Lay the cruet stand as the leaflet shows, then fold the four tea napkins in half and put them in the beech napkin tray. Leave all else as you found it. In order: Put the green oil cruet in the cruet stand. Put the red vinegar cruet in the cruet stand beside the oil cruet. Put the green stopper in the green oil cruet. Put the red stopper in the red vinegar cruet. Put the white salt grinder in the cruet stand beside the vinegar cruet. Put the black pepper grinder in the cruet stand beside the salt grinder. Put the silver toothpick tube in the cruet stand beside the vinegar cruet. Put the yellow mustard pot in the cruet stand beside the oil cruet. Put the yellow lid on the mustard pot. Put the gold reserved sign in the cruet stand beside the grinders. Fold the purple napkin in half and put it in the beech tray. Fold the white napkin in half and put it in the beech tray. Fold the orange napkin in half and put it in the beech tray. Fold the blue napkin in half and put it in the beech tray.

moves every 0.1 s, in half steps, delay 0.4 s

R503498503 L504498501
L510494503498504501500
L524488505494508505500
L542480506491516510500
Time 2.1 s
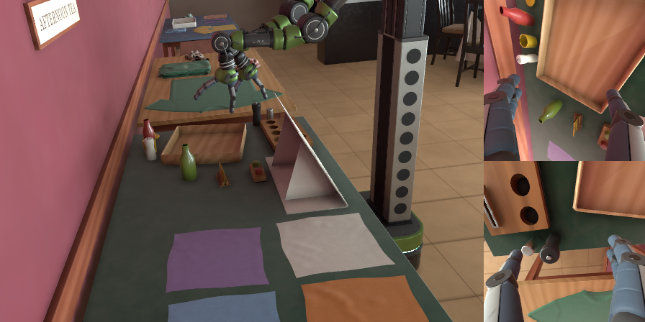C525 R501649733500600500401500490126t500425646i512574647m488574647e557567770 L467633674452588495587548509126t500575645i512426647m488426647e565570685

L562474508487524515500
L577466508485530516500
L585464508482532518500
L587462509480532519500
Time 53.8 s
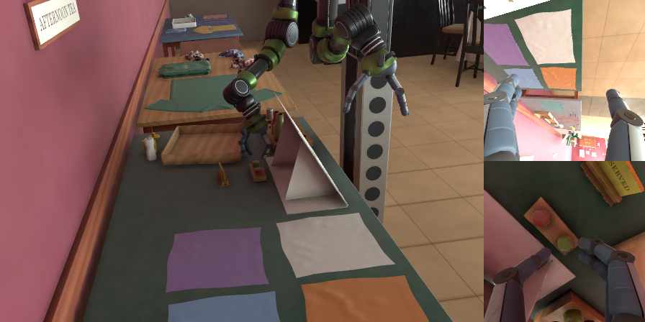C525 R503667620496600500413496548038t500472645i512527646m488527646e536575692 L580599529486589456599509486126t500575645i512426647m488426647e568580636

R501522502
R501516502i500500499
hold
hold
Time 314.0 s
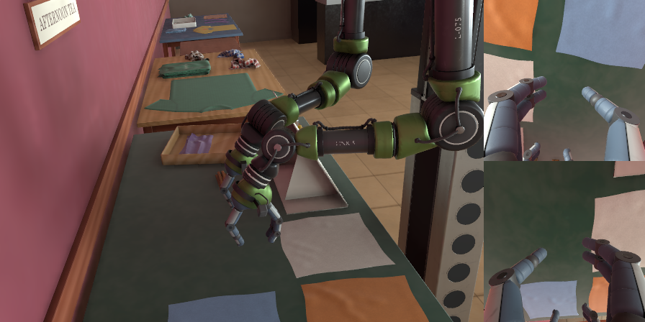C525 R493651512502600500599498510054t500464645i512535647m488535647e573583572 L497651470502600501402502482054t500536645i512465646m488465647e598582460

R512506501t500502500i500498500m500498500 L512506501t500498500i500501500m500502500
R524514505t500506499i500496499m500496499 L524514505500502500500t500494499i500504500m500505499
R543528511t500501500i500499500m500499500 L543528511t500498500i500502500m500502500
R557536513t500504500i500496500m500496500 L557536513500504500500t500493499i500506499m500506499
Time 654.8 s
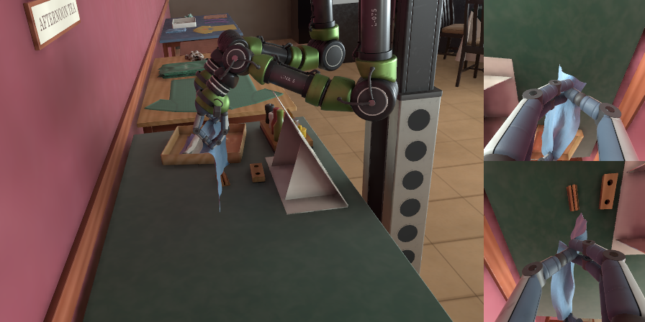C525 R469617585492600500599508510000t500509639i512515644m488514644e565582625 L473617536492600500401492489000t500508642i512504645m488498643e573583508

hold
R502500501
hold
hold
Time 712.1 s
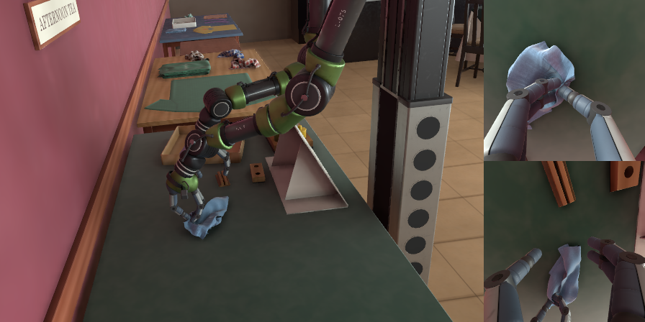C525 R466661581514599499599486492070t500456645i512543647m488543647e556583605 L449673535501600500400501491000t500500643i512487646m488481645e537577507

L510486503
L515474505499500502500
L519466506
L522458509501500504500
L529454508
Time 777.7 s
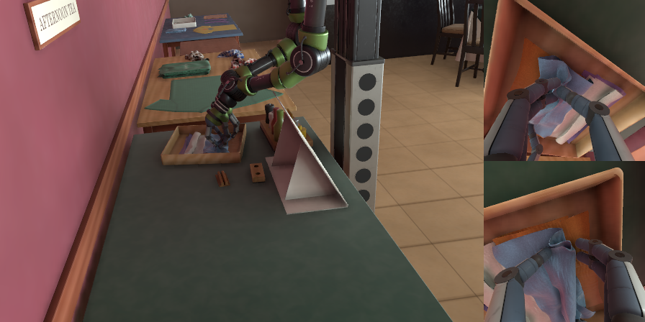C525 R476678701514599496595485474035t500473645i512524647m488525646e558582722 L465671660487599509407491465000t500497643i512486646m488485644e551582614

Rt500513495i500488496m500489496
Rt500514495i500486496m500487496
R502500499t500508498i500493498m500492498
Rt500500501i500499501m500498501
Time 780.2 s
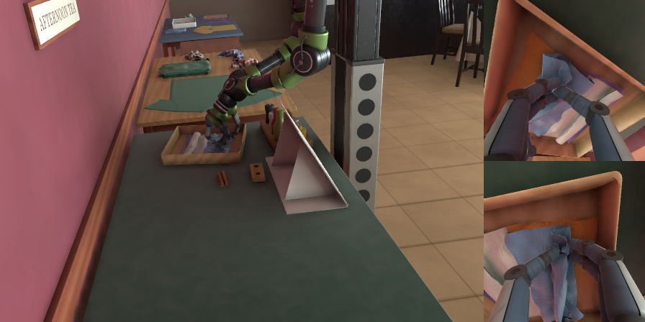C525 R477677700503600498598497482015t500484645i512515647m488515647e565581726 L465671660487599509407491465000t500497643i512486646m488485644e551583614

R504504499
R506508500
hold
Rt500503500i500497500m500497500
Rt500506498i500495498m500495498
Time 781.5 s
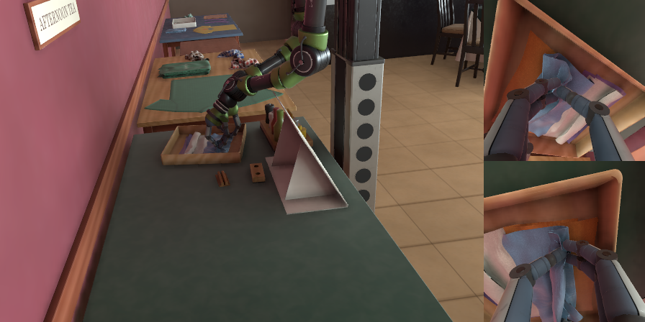C525 R478678700501600498598498482000t500494641i512506644m488506644e566581726 L465671660487599509407491465000t500497643i512486646m488485644e551583614

Rm500491496
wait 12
R500498500501500502500 L501500498500502500500
R500498500501500504500 L498502499498506501500
R498496501502500507500 L494502498498508501500
R493494502501500511500 L492504500497512503500
R491494503503500511500 L490504499499512504500
R491494503500502513500 L490504499498514506500
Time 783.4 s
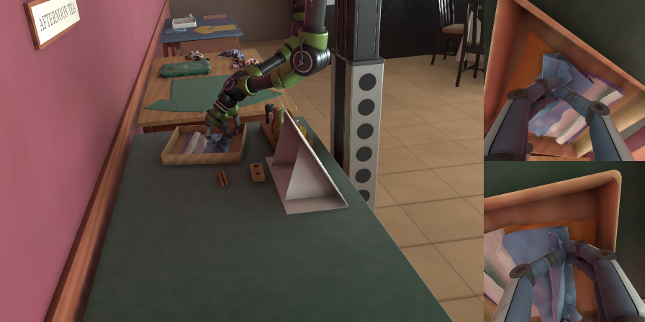C525 R478677700501600498598499482000t500494642i512506644m488506644e566581726 L465671660487599509407491465000t500497643i512486646m488485644e551583614

R491496503500502513500 L492504500499512504500
R490498505501500511500 L492504498499512504500
R488498505501500511500 L494504498499510504500
R488498505501500511500 L494504498499510504500
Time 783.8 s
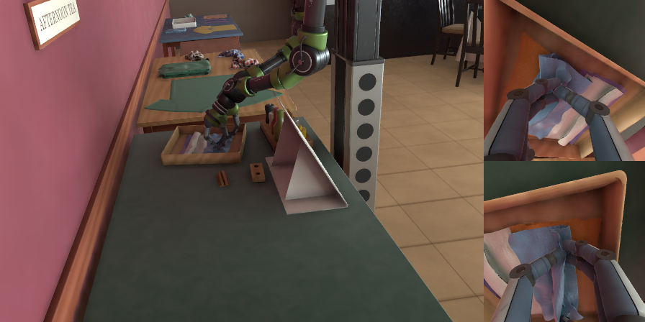C525 R477677701496600499598504482000t500494642i512506644m488506644e567580727 L463672660486599508405489471000t500497643i512486646m488485644e551582614

R490498505502500509500 L496504499499508504500m500507498
R493498504502500507500 L496502499499506504500
L498500499499504502500
Lt500487492i500516494
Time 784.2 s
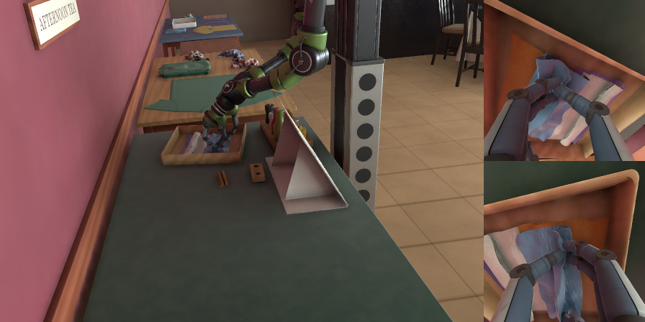C525 R475677701490599499598510482000t500494642i512506644m488506644e567580727 L462673660485598508404487477000t500497643i512486646m488485644e551582614

hold
hold
R504500499
R506500500499502496500
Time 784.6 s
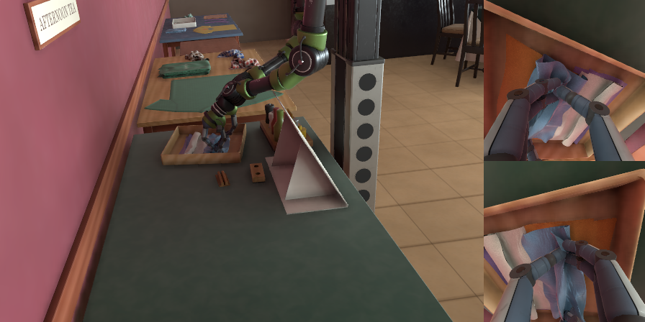C525 R473676702486599500597514482000t500494642i512506644m488506644e567580727 L461673660483598508403485480000t500497643i512486646m488485644e550582614

R511500499498502493500
R513500498497502491500
R516500496497504489500
R518500497497504489500
R518500497499504489500
R518500497499504489500
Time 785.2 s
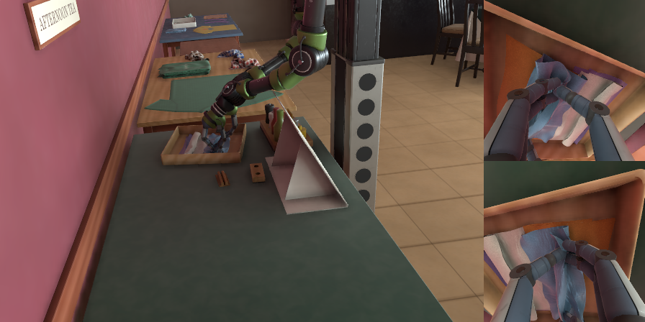C525 R474676702488599500597512481000t500494642i512506644m488506644e567580727 L461673660483598508403485481000t500497643i512486647m488485644e550582614

R518502497499506489500
R516502496499506489500
R515502498498506491500
R511502499500504494500
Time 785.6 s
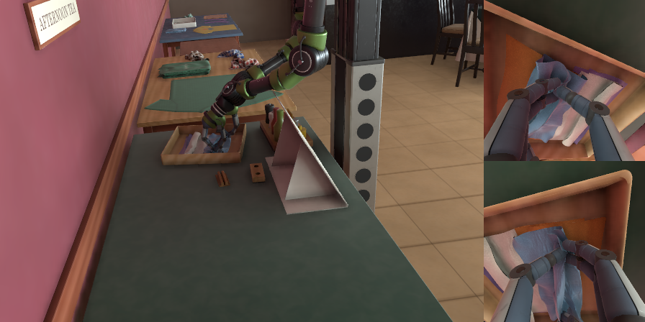C525 R476677701494600499598505479000t500494642i512506644m488506644e567580727 L461673660483598508403485481000t500497643i512486647m488485644e550582614

R508502500
hold
hold
hold
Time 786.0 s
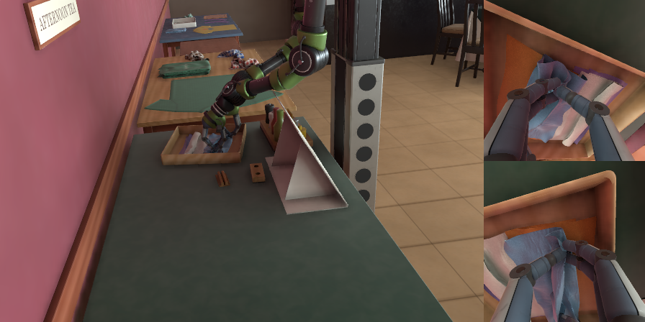C525 R479677701500600498597500476000t500494642i512506644m488506644e566580727 L461673660484598508403485481000t500497643i512486647m488485644e550582614

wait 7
R500498500502502501500t500510496i500492497m500492497
R498496501503504503500t500503499i500498499m500498499
R495496503505506504500t500494502i500506501m500506501
R494496505503510503500t500490503i500509502m500509502
R493498504501512502500t500489503i500509502m500509502
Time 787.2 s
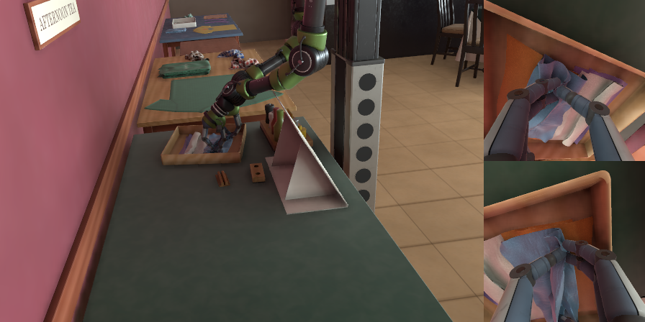C525 R479677701501600498597499475000t500494642i512506644m488506644e566580727 L461673660484598508403485481000t500497643i512486647m488485644e550582614

R493498504501516504500t500494502
R493498504501516502500i500502501m500502501
R494498505501516502500
R495498503
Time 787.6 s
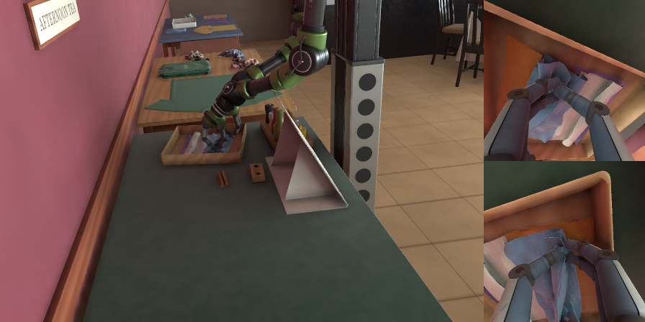C525 R478677701500600500596500472004t500490644i512510645m488510645e565581727 L461673660484598508403485481000t500497643i512486647m488485644e550582614

hold
hold
hold
hold
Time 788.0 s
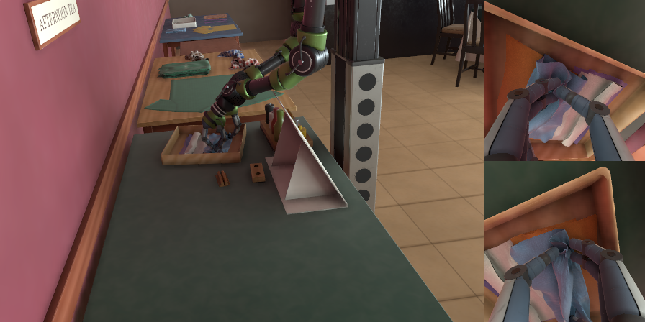C525 R477677702498600501593502463015t500483646i512515647m488516647e564581726 L461673660483598508403485481000t500497643i512486647m488485644e550582614

R499500498501502502500
R497502497503504505500
R495502494501502504500
R493502494499498502500
R495504494
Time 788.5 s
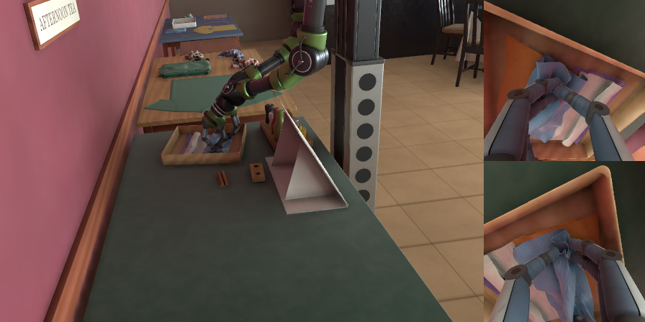C525 R476677702498600501592502462015t500483646i512515647m488516647e564581726 L461673660483598508403485481000t500497643i512486647m488485644e550582614

R497506497499498498500
R501508498
R500508500
hold
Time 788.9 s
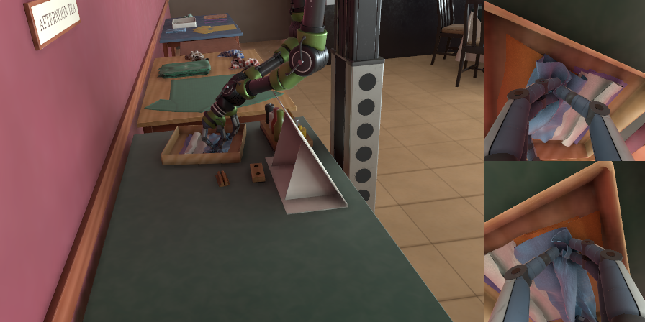C525 R476677702496600501592504461015t500483646i512515647m488516647e563581726 L461673660483598508403485481000t500497643i512486647m488485644e550582614

hold
hold
R500504500501502498500t500498500i500502500m500502500
Ri500503500
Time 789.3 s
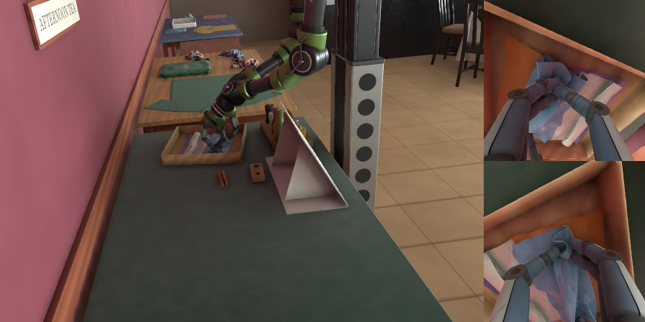C525 R475678701497600501592503462015t500483646i512515647m488515647e561581725 L461673660483598508403485481000t500497643i512486647m488485644e550582614

R498504501t500496500i500505500m500505500
R497502503500504500500t500496500i500506500m500505500
R495502503t500494500i500508500m500507500
R497502503500504500500t500494500i500507500m500507501
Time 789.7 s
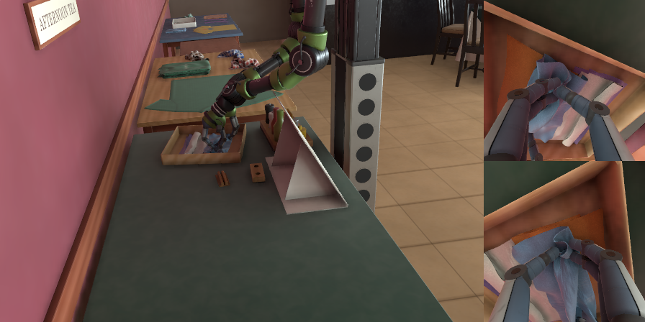C525 R475678701498600501592502461015t500483646i512515647m488515646e561582725 L461673660483598508403485481000t500497643i512486647m488485644e550582614

R497502503t500493500i500508500m500508501
R497502503500504500500i500507500m500507501
R497502503t500494500i500508500m500509501
R497502503m500508501
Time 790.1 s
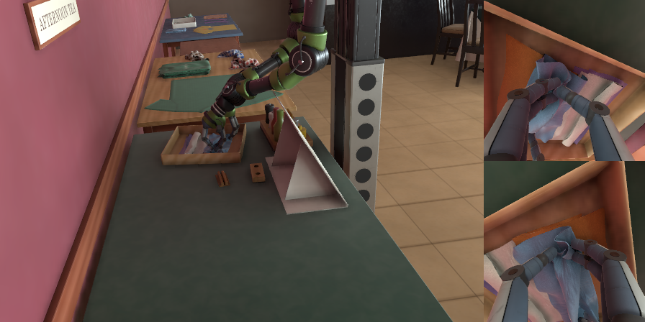C525 R474679702498600501592502460024t500479645i512520646m488520646e560582725 L461673660483598508403485481000t500497643i512486647m488485644e550582614

R499502504t500498500i500504501m500504501
Rt500508499i500495500m500495500
R501502502t500516496i500488498m500489498
Rt500520493i500484496m500484496
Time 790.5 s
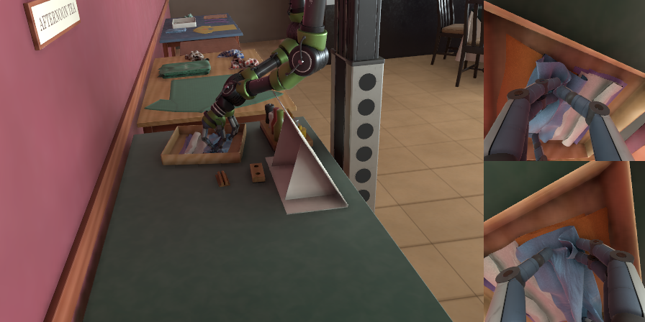C525 R473679702498600500591502458036t500473645i512527646m488524646e560582724 L461673660483598508403485481000t500497643i512486647m488485644e550582614

Rt500514495m500487497
Rt500505500i500495500m500494500
Rt500498503i500500502m500499501
Rt500495504i500502503m500502502
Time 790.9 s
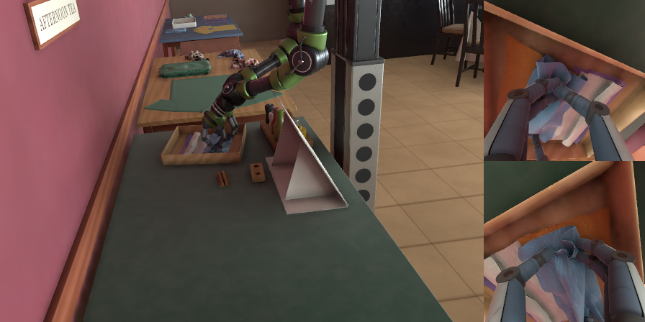C525 R473679702499600500591501458029t500478644i512525646m488523646e559582724 L461673660483598508403485481000t500497643i512486647m488485644e550582614

hold
Rt500497502i500501501
Rt500498501m500501501
Rt500498501
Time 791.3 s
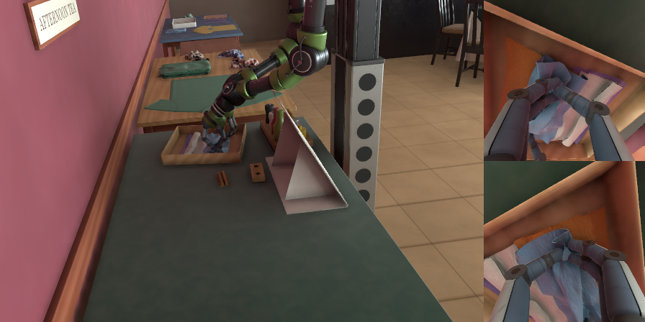C525 R473679703498600501591502458009t500488642i512515645m488513644e559582724 L461673660483598508403485481000t500497643i512486647m488485644e550582614

Rt500498501i500502501m500502501
Rt500498501
R504500499501500504500m500502501
R504498499502500507500
R507498498503500509500
R507498498505500510500
R507498496
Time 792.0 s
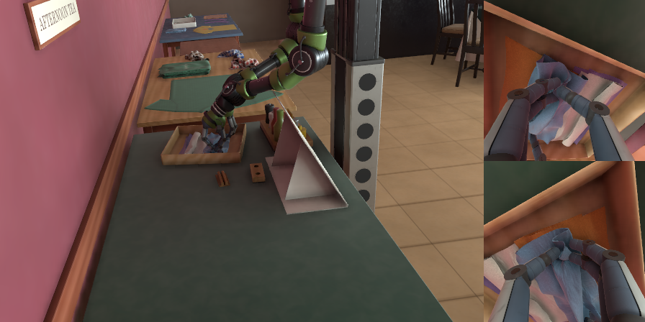C525 R473679703498600501591502458013t500485644i512516646m488514645e559582724 L461673660483598508403485481000t500497643i512486647m488485644e550582614

R507498498503500505500
R507498498
hold
R505500497
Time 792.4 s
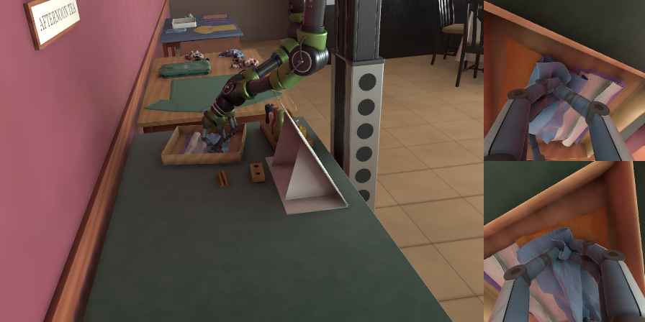C525 R473678702494600503591507458014t500484645i512516646m488514645e561582725 L461673660483598508403485481000t500497643i512486647m488485644e550582614

hold
Rm500501501
hold
hold
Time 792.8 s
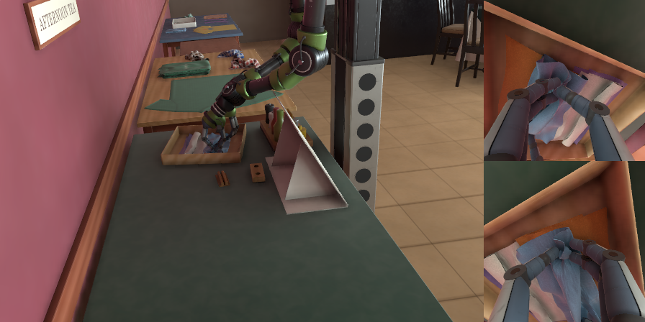C525 R474678702492600503590508458015t500484645i512517646m488514646e561581726 L461673660483598508403485481000t500497643i512486647m488485644e550582614

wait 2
Rt500499501m500502501
Rt500494501i500505501m500507501
R500498500501500498500t500488501i500511501m500513501
R499498502499500498500t500486500i500514501m500516501
R499500502i500513500m500515500
Ri500510500m500513500
R500500500501500498500i500508500m500510500
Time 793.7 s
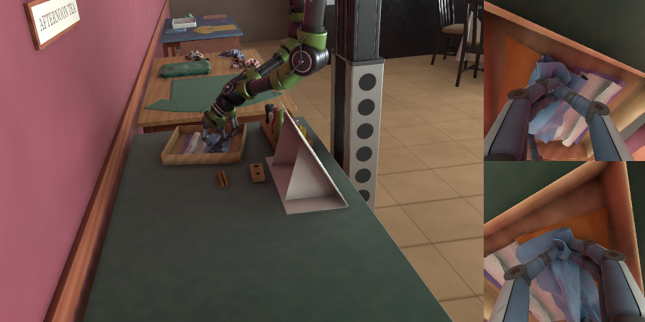C525 R474678702492600503590508458019t500481646i512518646m488516646e561581726 L461673660483598508403485481000t500497643i512486647m488485644e550582614

R500500500m500508501
R499500502499500498500
hold
R499500502i500501500
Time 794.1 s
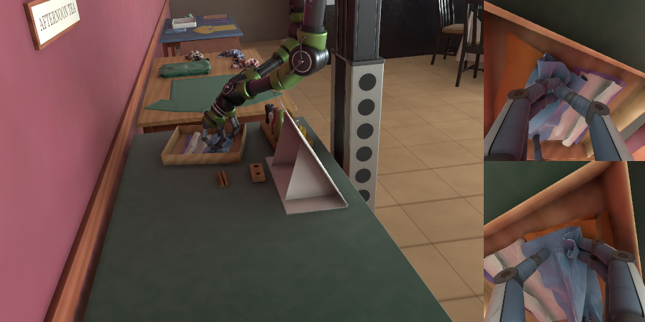C525 R473678702494600502591507458045t500469646i512531646m488530646e561581725 L461673660483598508403485481000t500497643i512486647m488485644e550582614

Ri500499500m500503501
R500500500m500502501
Ri500498500m500501501
Ri500498500
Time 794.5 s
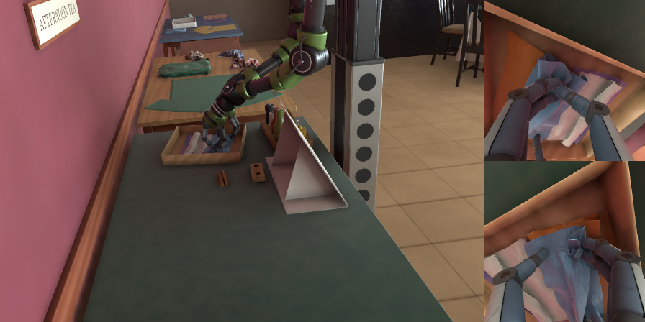C525 R473678702495600502591505458049t500468646i512534646m488534646e561582725 L461673660483598508403485481000t500497643i512486647m488485644e550582614

Ri500497500m500500501
hold
Rm500499500
hold
Rm500499500
Rm500499500
Rm500498500
R500500500499500502500
R502500501498498508500i500499500
R504498499495496511500m500498500
R506496500492496514500
R506496502490498514500t500501500m500499500
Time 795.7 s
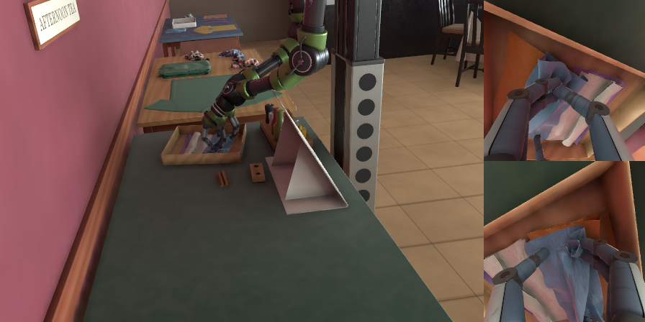C525 R473678702495600502591505458047t500468646i512531647m488532647e561582725 L461673660483598508403485481000t500497643i512486647m488485644e550582614

R504496501487500515500t500507498i500495499m500496499
R504498501490500514500t500504500i500496500m500495500
Rt500504499
R502498501496500505500t500499501i500500501m500500501
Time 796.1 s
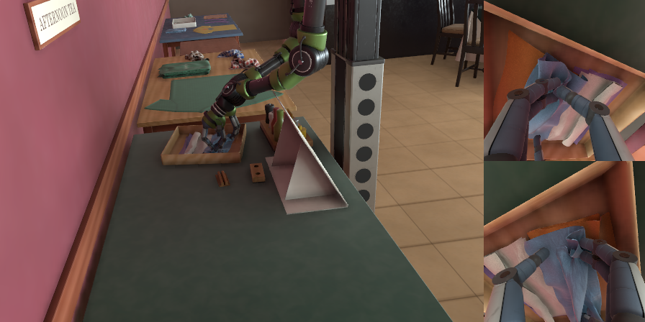C525 R473678702490600498591508459046t500468646i512531646m488531647e563581726 L461673660483598508403485481000t500497643i512486647m488485644e550582614

Rt500501500i500499500m500499500
R502500501499500502500t500506499i500495499m500495499
R502500499501500502500t500504500i500495500m500495500
Rt500504500m500495500
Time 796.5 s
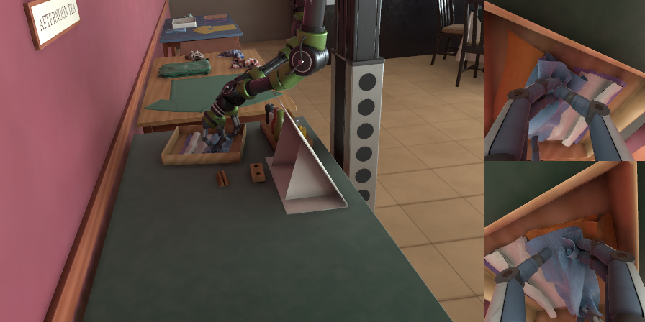C525 R474678702484599493590512459037t500473645i512527646m488527646e567580727 L461673660483598508403485481000t500497643i512486647m488485644e550582614

R502500499501500502500t500503501i500497501m500496501
R502500501501502502500i500496500m500495500
R504500501501502504500t500504500i500495500
Rt500505500i500495500m500495500
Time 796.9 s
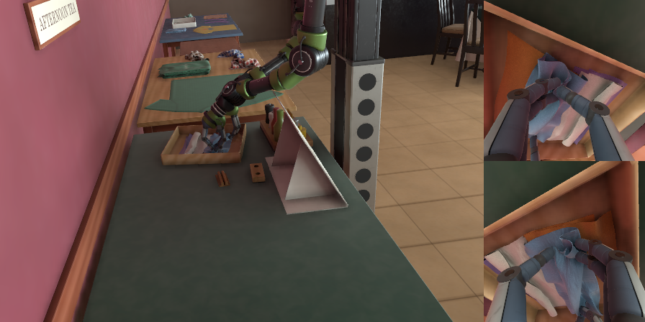C525 R474678703483598493590513459030t500477645i512524646m488523646e567580727 L461673660483598508403485481000t500497643i512486647m488485644e550582614

R504500499501500504500i500496500
R502500499t500505499i500496499m500495499
Rt500512495i500491497m500489496
Rt500515493i500488496m500487495
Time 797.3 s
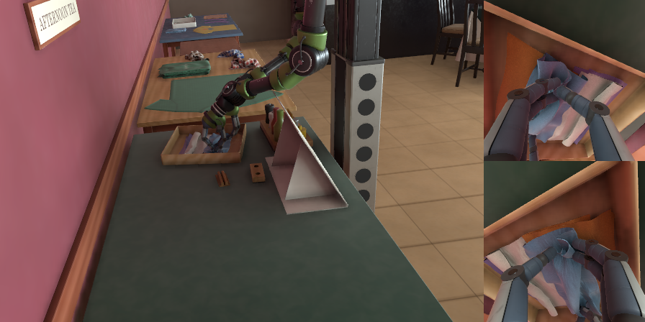C525 R474678703482598494590514458022t500480645i512519646m488519647e567580727 L461673660483598508403485481000t500497643i512486647m488485644e550582614

Rt500509496i500492497m500492497
Rt500501501i500498500m500498500
Rt500497503i500502502m500501502
Rt500496503i500503502m500502502
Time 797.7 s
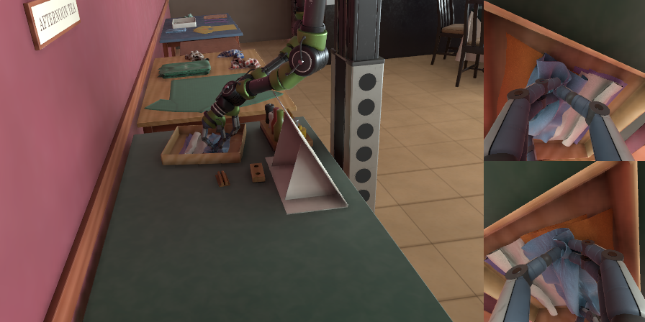C525 R474678703480598494590516458000t500493641i512510644m488509644e568580728 L461673660483598508403485481000t500497643i512486647m488485644e550582614

Rt500496502
Ri500502501
Rt500498501
Rm500501501
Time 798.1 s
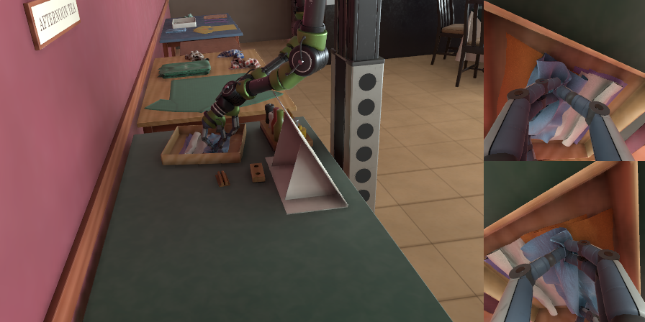C525 R474678703480598494590516458000t500493643i512509644m488508645e568580728 L461673660483598508403485481000t500497643i512486647m488485644e550582614

Rt500499501i500501501
Rt500499501
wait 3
R502498501499498498500
R502496501497496495500
R499496502495494490500
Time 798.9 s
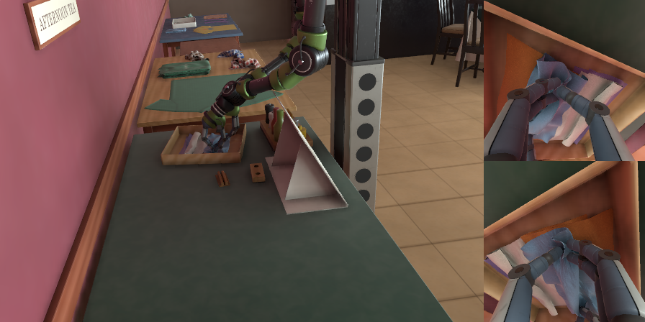C525 R474678703480598494590516458006t500488645i512512646m488510646e568580728 L461673660483598508403485481000t500497643i512486647m488485644e550582614

R499496502491490487500
R498496501489488482500
R498498501487486481500
R498498501485486479500
R498498499487486481500
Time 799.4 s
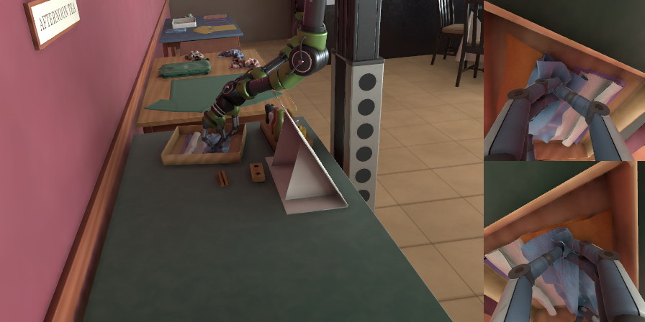C525 R474677703484598492591512460006t500488645i512512646m488510646e568580727 L461673660483598508403485481000t500497643i512486647m488485644e550582614

R498498499490488485500
R500498500493492489500
hold
R500498500497498497500
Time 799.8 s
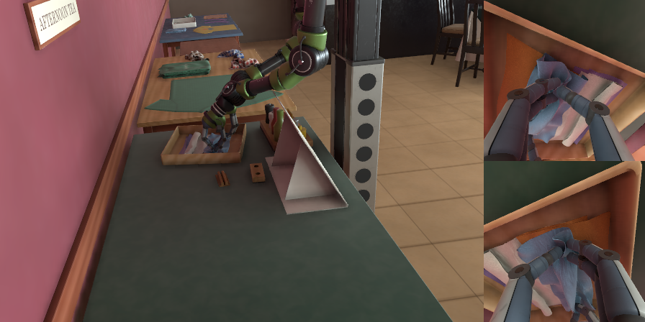C525 R474677703494599485594501465006t500488645i512512646m488510646e567580724 L461673660483598508403485481000t500497643i512486647m488485644e550582614

R500500500t500496500i500504500m500505500
R500502500500500500500t500488501i500512501m500513501
R498506501501500502500t500483500i500516500m500518500
R498508501503500505500t500486500i500513500
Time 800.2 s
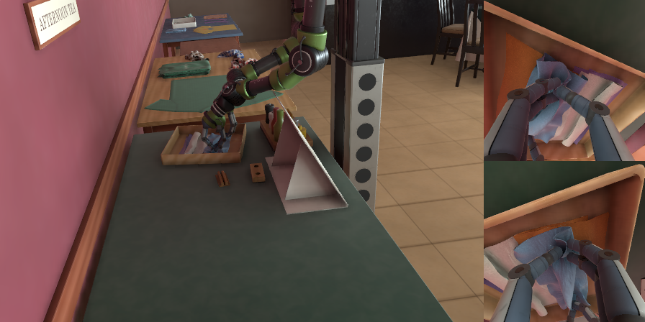C525 R473677703502598480595492471006t500488645i512512646m488510646e565581722 L461673660484598508403485481000t500497643i512486647m488485644e550582614

R496508501
R498504501501502504500t500495500
R498504501501504504500t500495500
Rt500495501i500501500
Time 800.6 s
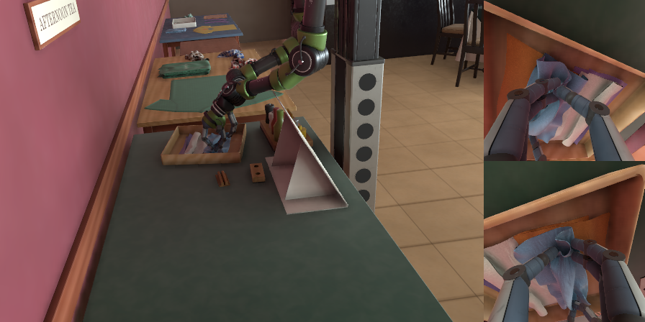C525 R473678703502598480595492471025t500478646i512521647m488520647e564581721 L461673660483598508403485481000t500497643i512486647m488485644e550582614

R497502503501506502500t500495501
hold
R499502504502506501500
R499502504502506501500
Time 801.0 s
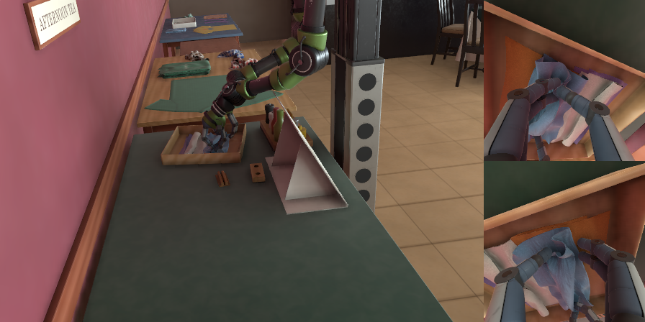C525 R472678703499598480595495470040t500471645i512528647m488529647e564581722 L461673660483598508403485481000t500497643i512486647m488485644e550582614

R499502504500506500500t500497501
R499502504500506500500
R499502504
R499504502500504500500
